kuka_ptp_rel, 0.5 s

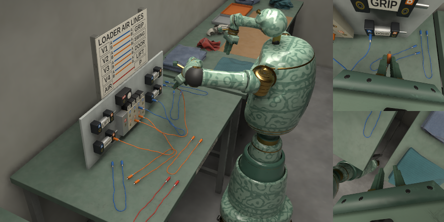R joints 67 77 -49 123 128 -112 36, 399 -336 224, 15 15 -98, 71 -71 0, 26. L joints 109 38 -113 114 77 -70 96, 537 134 176, 55 -12 -82, -19 -98 1, 11. Torso joints 357. Base. Camera -201 1751 1234, 36 -74 -57, -89 -45 1

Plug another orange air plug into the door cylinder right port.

R: PTP_REL {A1 -0.48, A2 0.10, A3 -0.04, A4 0.12, A5 -0.52, A6 0.53, A7 -0.30}
L: PTP_REL {A1 -6.00, A2 -7.60, A3 0.03, A4 -15.34, A5 -1.40, A6 0.99, A7 2.88}
L: GRIP(6.3)
SET_torso({t1 2.4})
